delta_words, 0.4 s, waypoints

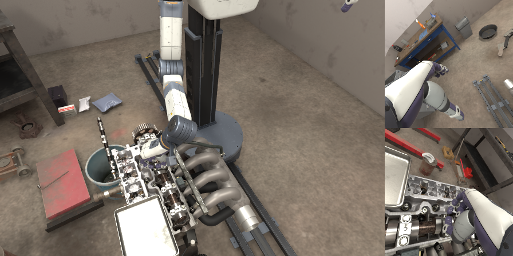R -140 730 481, 0 100 -1, -100 0 9, 0, tips 17 35 106, 20 55 108, 7 45 63, -10 43 56, -22 42 51. L 365 216 508, 0 100 0, -44 0 90, 96, tips 15 12 123, 21 -106 124, 4 -106 125, -13 -107 122, -28 -104 102. Base. Camera 1474, -1 74 68, 100 1 0

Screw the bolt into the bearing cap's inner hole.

R right 3 down 1 near 1 tipaway 1 cw 18t502508496i501493496m500500501r500500500l500500500 L left 1 near 1 B500500500
